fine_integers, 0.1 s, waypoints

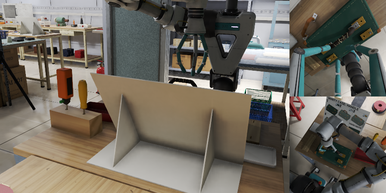R 374 -63 979, 0 1 -100, -91 -42 0, 50, tips 0 -32 199, 27 16 199, -27 16 199. Camera 1371 243 1222, -84 -43 -32, -46 89 1
37381,-6333,97933,-26429,16887,18,5002,0,-3152,19930,2667,1594,19906,-2726,1606,19918

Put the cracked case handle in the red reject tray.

38931,-9013,97209,-23197,21138,-91,4986,0,-3058,19947,2636,1574,19907,-2702,1603,19917
